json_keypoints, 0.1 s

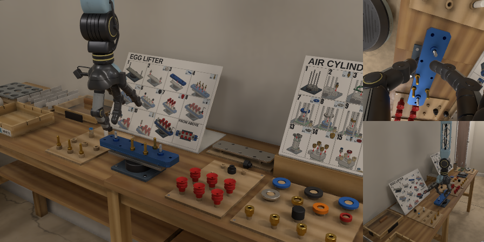R 583 78 936, 4 -1 -100, 99 16 4, 21, tips 0 -23 176, 30 125 157, 0 21 178, -30 124 157. Base. Camera -279 -722 1381, 79 50 -36, 53 -85 -1
{"arm": {"points": [577.8, 79.1, 1055.5, 562.7, 75.1, 934.7, 603.3, 81.6, 936.4], "thumb": [0.0, -23.4, 175.7], "index": [30.3, 124.7, 157.0], "middle": [0.0, 21.1, 177.9], "ring": [-30.3, 124.3, 157.1]}, "base": [0.0, 0.0, 0.000]}

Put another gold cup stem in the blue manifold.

{"arm": {"points": [578.4, 116.2, 1055.4, 562.8, 110.3, 934.7, 602.4, 122.1, 936.1], "thumb": [0.0, -23.5, 175.6], "index": [30.3, 124.3, 157.7], "middle": [0.0, 21.2, 177.8], "ring": [-30.3, 123.8, 157.7]}}
